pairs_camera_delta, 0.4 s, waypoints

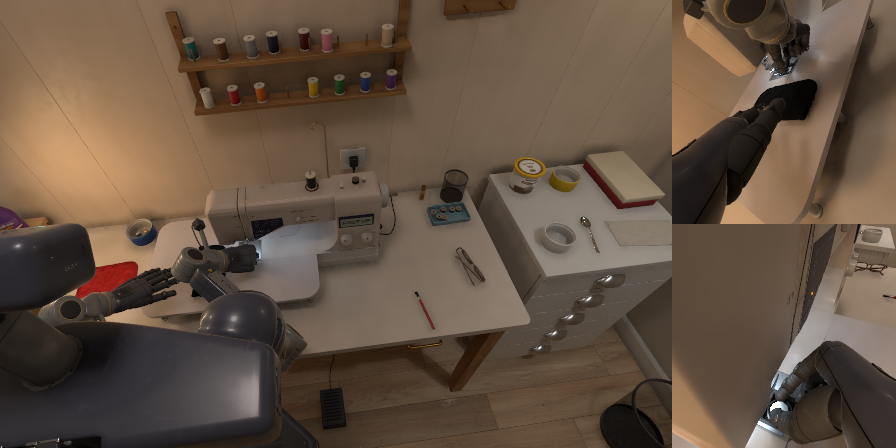R -274 93 1130, -11 13 99, 98 -17 13, 1, tips 13 36 125, 16 59 125, 6 44 75, -10 40 66, -21 39 60. L -493 226 1016, 9 51 85, -60 71 -36, 29, tips 56 -104 74, 27 -144 97, 4 -153 101, -18 -145 98, -40 -123 85. Base. Camera 1749, -4 -64 -77

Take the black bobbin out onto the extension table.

R: position x=+0 y=+1 z=+1 rotation rx=-0.1 ry=+0.0 rz=+0.0 grip=-1 thumb thumb_x=+1 thumb_y=+4 thumb_z=-1 index index_x=+0 index_y=-1 index_z=+0 middle middle_x=+0 middle_y=+0 middle_z=+0 ring ring_x=+0 ring_y=+0 ring_z=+0 little little_x=+0 little_y=+0 little_z=+1 | L: position x=+0 y=+0 z=+0 grip=-1 thumb thumb_x=+0 thumb_y=+0 thumb_z=+0 index index_x=+0 index_y=+1 index_z=+1 middle middle_x=+0 middle_y=+0 middle_z=+0 ring ring_x=+0 ring_y=+0 ring_z=+0 little little_x=+0 little_y=+0 little_z=+0 | base forward=+0 left=+0 turn_left=+0.0
